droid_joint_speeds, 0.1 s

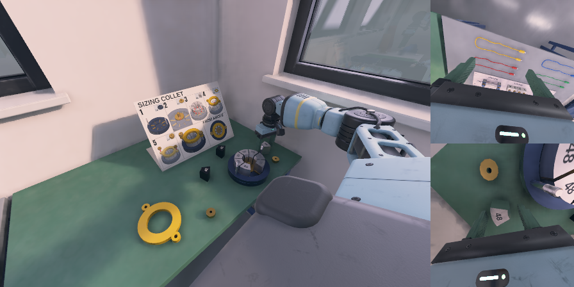R joints 77 77 -62 65 86 -80 5, 432 -667 41, 0 0 -100, 31 95 0, 64. L joints 16 114 10 86 114 -93 0, 408 580 306, 0 0 -100, 0 100 0, 110. Torso joints 437. Base. Head -45 38. Camera 158 -61 541, 56 -56 -62, -71 -71 0

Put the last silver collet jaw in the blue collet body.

[0.00, -0.01, 0.00, -0.01, 0.00, 0.00, 0.00, 0.42, -0.01, 0.00, 0.00, 0.00, 0.00, 0.00, 0.00, 0.00, 0.000, 0.000, 0.000, 0.00, 0.00, 0.00]
